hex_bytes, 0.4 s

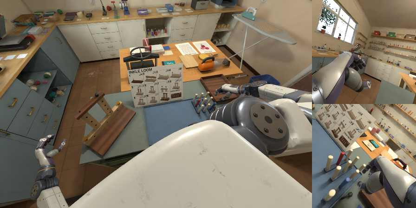R 454 603 478, -15 99 6, -58 -14 80, 16, tips 15 25 124, 16 69 125, 6 43 74, -10 40 66, -21 39 59. L -553 603 174, 12 31 94, 79 55 -28, 46, tips 15 -16 124, 20 -77 125, 4 -77 125, -13 -78 121, -28 -80 109. Base. Camera 1609, 0 83 56, 100 0 0

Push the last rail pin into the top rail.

6F86D9AB6800800800D5A800800800800800800800800800800800800800800800800800800800800800846800800800800800800800800800800800800800800800800800800
